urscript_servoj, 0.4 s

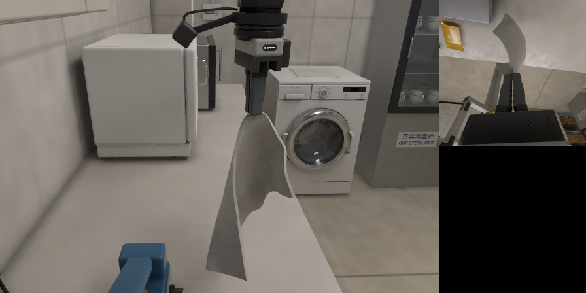R joints -43 22 86 0 72 -17, 460 331 327, 1 0 -100, 87 -49 0, 3. Camera 190 705 461, 61 -68 -40, -74 -67 1
servoj([-0.7583, 0.3849, 1.4954, -0.0028, 1.2564, -0.2956])
rq_move(245)

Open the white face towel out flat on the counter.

servoj([-0.8273, 0.3561, 1.5192, -0.0009, 1.2637, -0.1304])
rq_move(237)
